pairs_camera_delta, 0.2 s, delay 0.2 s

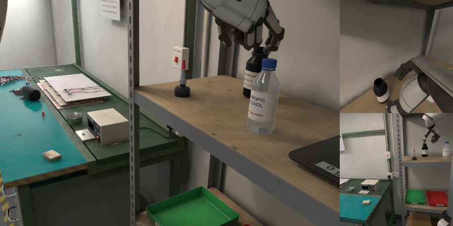R 201 -183 821, 25 55 80, 90 16 -40, 83, tips 21 14 177, 33 118 178, 9 119 178, -14 57 93, -30 56 84. Camera 625, 3 -93 -36

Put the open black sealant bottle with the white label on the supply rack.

position x=-40 y=+1 z=-35 rotation rx=+2.2 ry=-5.1 rz=-0.9 grip=+2 thumb thumb_x=+0 thumb_y=-1 thumb_z=+0 index index_x=+0 index_y=+1 index_z=+0 middle middle_x=+0 middle_y=+1 middle_z=+0 ring ring_x=+0 ring_y=+0 ring_z=-1 little little_x=+0 little_y=+0 little_z=+0
